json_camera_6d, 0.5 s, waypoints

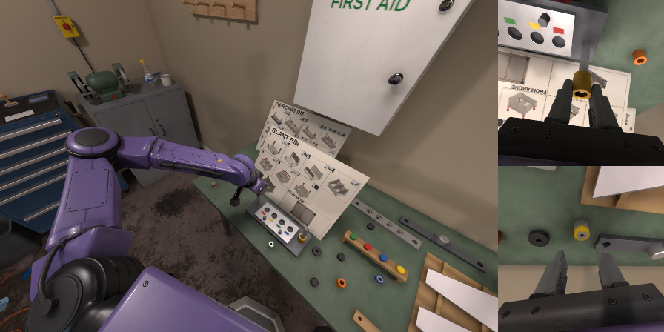R 839 356 511, 20 31 93, -90 -31 29, 44. L 40 90 669, 33 37 87, -71 -51 49, 27. Base. Head 23 46. Camera 680, 0 -69 -72
{"right": {"position": [0.839, 0.356, 0.511], "rotation": [-0.377, 0.900, -0.218, -0.905, -0.307, 0.295], "gripper": 0.044}, "left": {"position": [0.040, 0.090, 0.669], "rotation": [-0.626, 0.774, -0.093, -0.705, -0.512, 0.490], "gripper": 0.027}, "base": [0.000, 0.000, 0.000], "head": [0.398, 0.804]}

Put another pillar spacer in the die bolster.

{"right": {"position": [0.840, 0.356, 0.512], "rotation": [-0.377, 0.900, -0.218, -0.905, -0.308, 0.295], "gripper": 0.044}, "left": {"position": [0.040, 0.145, 0.727], "rotation": [-0.626, 0.775, -0.092, -0.705, -0.511, 0.491], "gripper": 0.017}, "base": [0.000, 0.000, 0.000], "head": [0.398, 0.804]}
